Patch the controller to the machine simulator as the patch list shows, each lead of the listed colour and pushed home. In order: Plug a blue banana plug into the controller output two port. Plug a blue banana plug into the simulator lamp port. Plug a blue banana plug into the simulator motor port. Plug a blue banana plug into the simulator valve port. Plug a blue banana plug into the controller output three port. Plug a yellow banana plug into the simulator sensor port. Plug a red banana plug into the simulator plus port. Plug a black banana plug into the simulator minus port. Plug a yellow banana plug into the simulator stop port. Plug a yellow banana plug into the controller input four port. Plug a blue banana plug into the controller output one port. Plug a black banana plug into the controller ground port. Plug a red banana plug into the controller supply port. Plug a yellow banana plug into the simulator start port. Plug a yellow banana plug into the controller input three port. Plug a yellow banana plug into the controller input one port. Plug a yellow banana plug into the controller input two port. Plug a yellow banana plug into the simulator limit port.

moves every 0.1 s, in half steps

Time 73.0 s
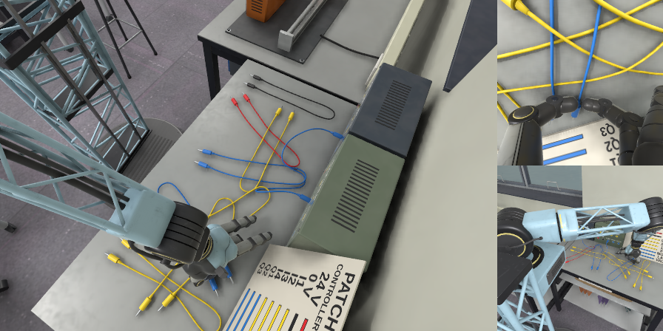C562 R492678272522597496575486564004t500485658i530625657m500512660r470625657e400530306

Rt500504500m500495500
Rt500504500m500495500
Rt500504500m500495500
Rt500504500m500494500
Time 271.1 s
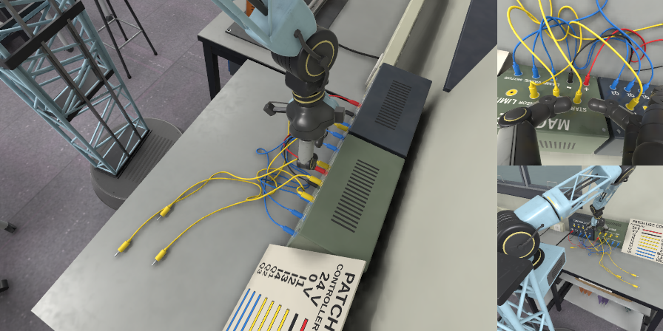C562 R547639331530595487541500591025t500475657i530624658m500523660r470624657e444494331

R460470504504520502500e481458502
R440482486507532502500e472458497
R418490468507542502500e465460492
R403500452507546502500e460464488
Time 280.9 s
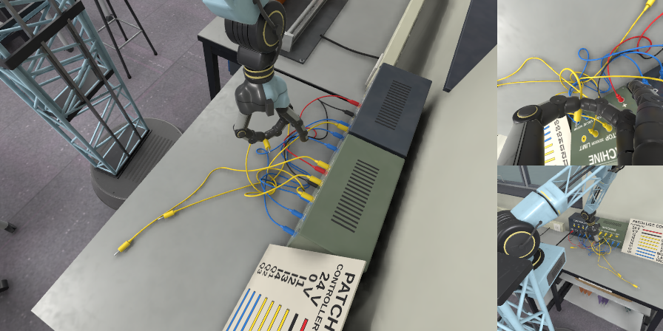C562 R519642345514597479595494532000t500489659i530595676m500508661r470595676e446481338

R586500580497462500500e555522538
R589504577497460500500e557528539
R590508574496458501500e554532539
R590510572494458499500e553538537
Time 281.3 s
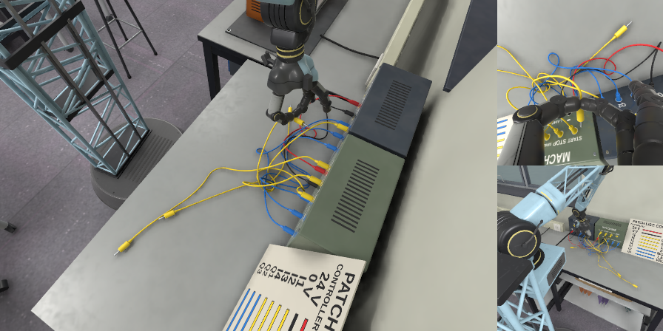C562 R539643362519596481580496560000t500489659i530595676m500508661r470595676e459487347

R594512563496456498500m500476483e547540534
R594518553496452498500e542548528
R582524529495454497500e530550515
R566528506495460497500
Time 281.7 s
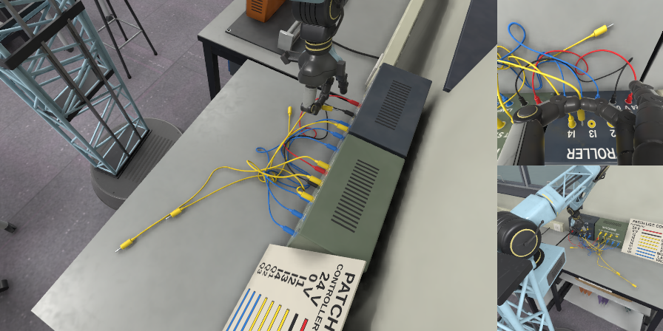C562 R559647373525596485555499583000t500489659i530595676m500508661r470595676e468497353

R546524494498470497500
R529516492500480497500
R515508493500488497500
hold
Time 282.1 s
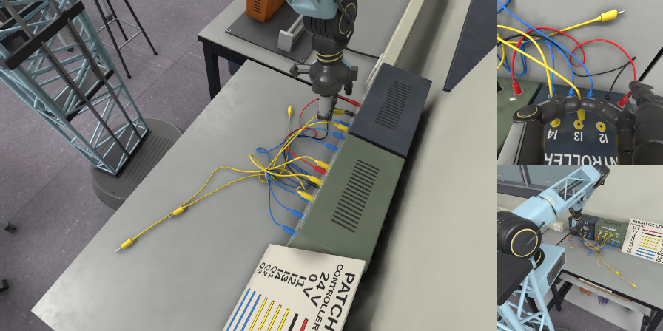C562 R567651372528595489540499592000t500489659i530595676m500508661r470595676e469504352

R499500498499500498500t500513491i500499500m500480486r500499501
R499498498t500509494i500497501m500485491r500497501
Rt500508495i500498501m500488493r500498501
Ri500499500r500499500
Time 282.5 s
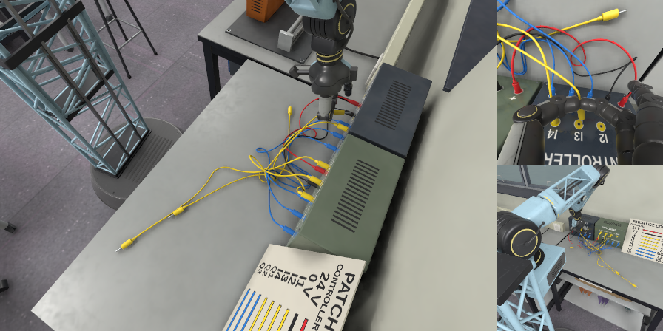C562 R567651372528595488540500592000t500489659i530593677m500508662r470592677e470504352

R500500500i500501499m500487492r500501499
hold
Ri500502499r500502499
hold
Rr500501500
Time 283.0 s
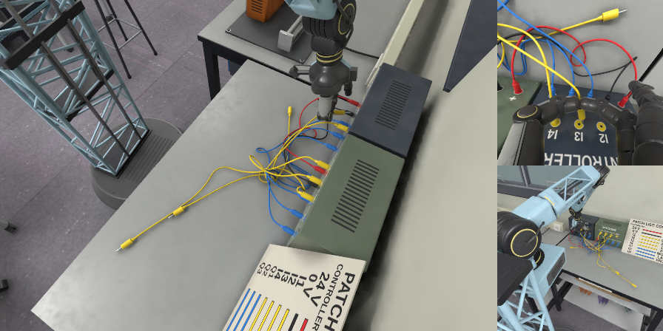C562 R567651372528595488540499592000t500489660i530594676m500508662r470594676e470504352

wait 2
R503502495
R507504489
R508506488
R508506488t500510493m500485490
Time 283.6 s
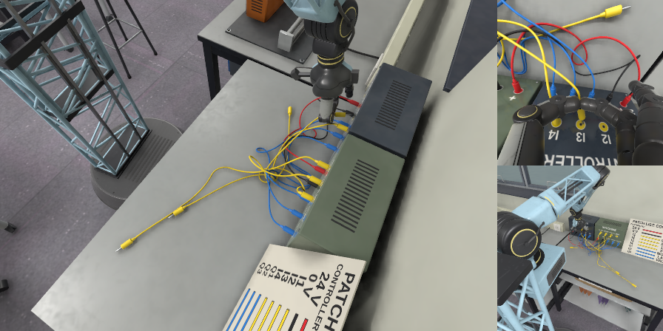C562 R568652370528595488540499592000t500489660i530594676m500508662r470594676e470505352

Rt500511492m500483488
R502500496t500513491m500481487
Rt500514490m500479485
Rt500515490m500477484
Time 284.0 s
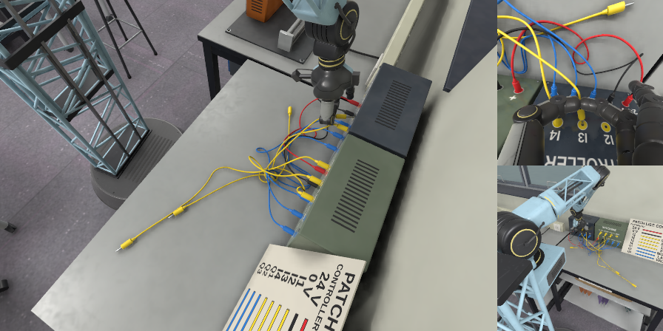C562 R568652370528595488540500591000t500489659i530594676m500508661r470594676e470506352

Rt500516489m500476483
hold
hold
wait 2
R504500499
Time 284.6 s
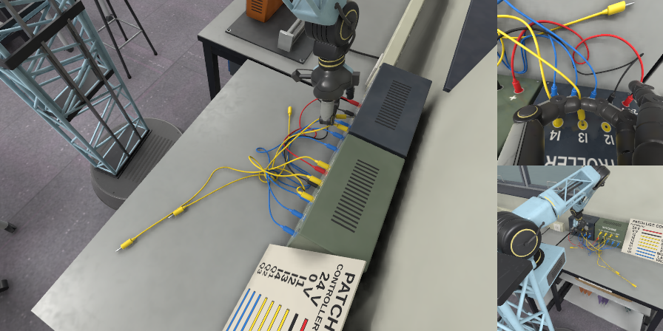C562 R568652369528595488540500591000t500490659i530594676m500508661r470594676e470506352

R508500497
R512502496
R513502497
R512496498499498498500
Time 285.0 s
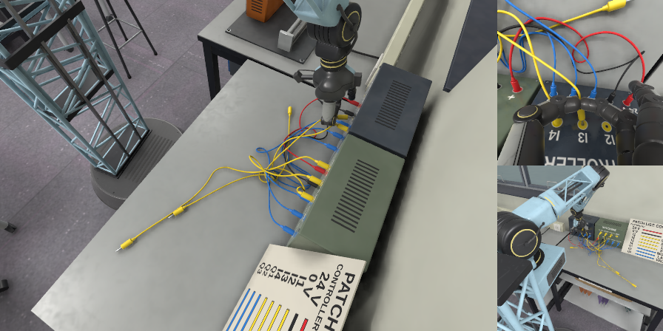C562 R569653369528595488541499591000t500490659i530594676m500508661r470594676e470507352

R510492503499498496500
R511492507498498494500
R512490508498496494500e502496503
R512490508498496497500
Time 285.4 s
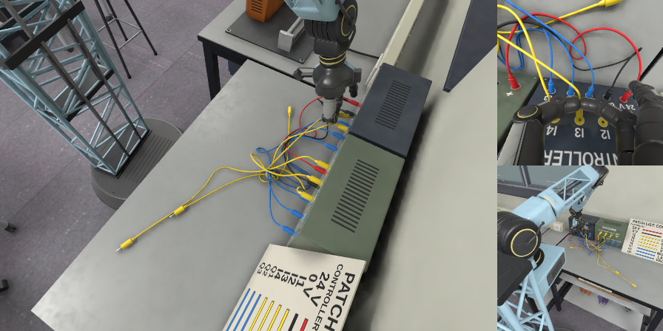C562 R570651371532594487540499591000t500490659i530594676m500508661r470594676e471505353

R509492505498498497500
R508490507498498494500
R509490508498498494500
R511494501
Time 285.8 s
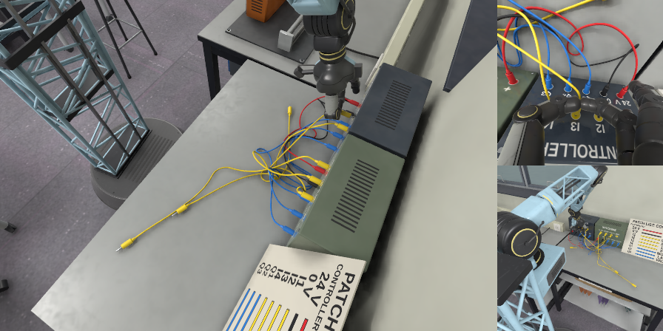C562 R572649372535592485540499592000t500490659i530594676m500508661r470594676e471503355

R510500497499500498500
R511500494
R512498493
R515498490
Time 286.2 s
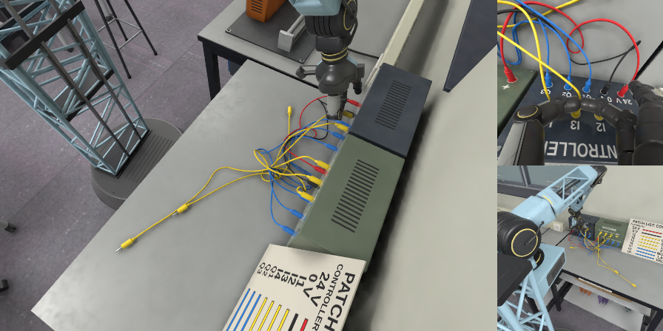C562 R573649371536592485540500592000t500490659i530594676m500508661r470594676e472503355

R517500489
R517500492
hold
hold
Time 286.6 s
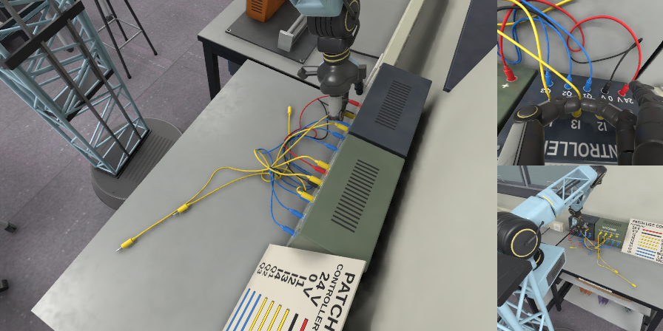C562 R574649371535592485540500592000t500490659i530594676m500508661r470594676e472504356

R509500495t500513491i500503499m500478485r500502499
R504498499t500503495i500512494m500491491r500513493
R504492499t500491498i500522488m500507497r500521488
R506486498t500486500i500522487m500515499r500523486
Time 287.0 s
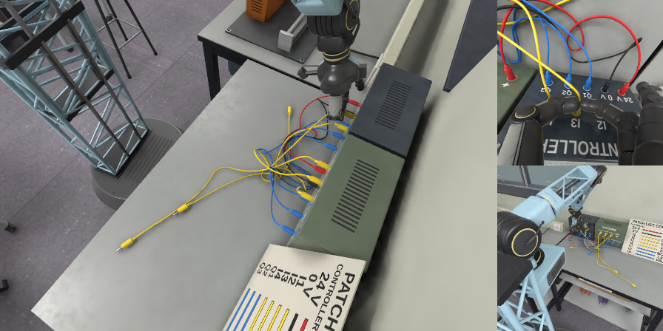C562 R574649371536592485540499592000t500487657i530610669m500509658r470609669e472503356

R504476499t500485501i500516489m500516500r500520486
R502472499t500485503i500511491m500511502
R488466507t500494500i500505495
R479462512500498500500t500499499e484464492
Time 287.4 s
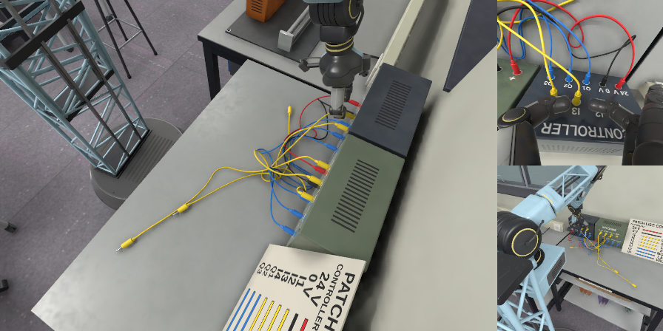C562 R573642371536592485540499592027t500473658i530620661m500523660r470624657e470498356

R479470512501488502500t500502499i500505496
R485484507502478503500
R487494506504466505500i500505496
R481496508504458505500i500505496e463516450
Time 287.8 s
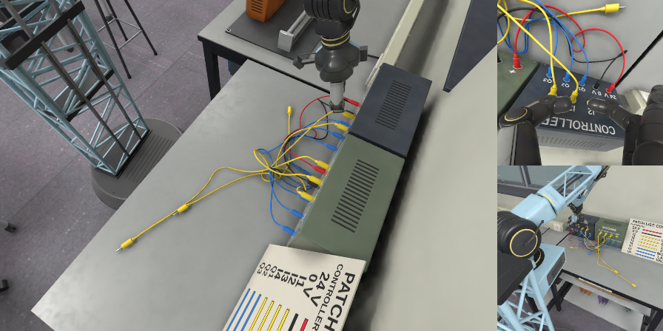C562 R570639373536593492524499597025t500475657i530622659m500523660r470624657e466494351

R474502513507454505500i500503497e453536435
R470510514507452505500i500501499e455546436
R470516514505452506500i500501499e461554444
R468522518503450508500
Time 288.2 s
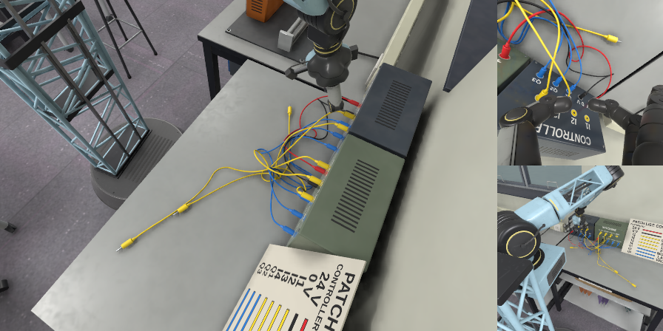C562 R563641377531595509484496599025t500475658i530623659m500523660r470624657e457503339

R467526519503448508500
R465530520503446508500
R462534523503444508500e476570470
R462538523501444507500e488570482
